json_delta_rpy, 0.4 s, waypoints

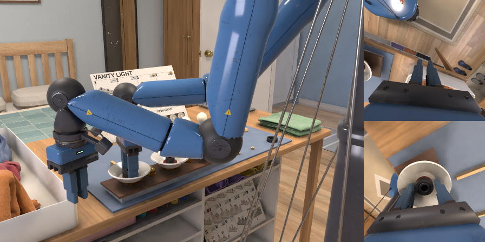R 457 180 872, 0 0 -100, 89 -45 0, 52. L 370 420 932, 0 0 -100, 0 100 0, 14. Base. Camera -226 811 1319, 58 -75 -31, -79 -61 0

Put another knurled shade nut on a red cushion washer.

{"right": {"position": {"x": 0.5, "y": 0.4, "z": 4.4}, "rotation": {"roll": 0.0, "pitch": 0.0, "yaw": -0.3}, "grip": 0.54}, "left": {"position": {"x": 0.0, "y": 0.0, "z": 0.1}}, "base": {"forward": 0.1, "left": 0.1, "turn_left": 0.0}}
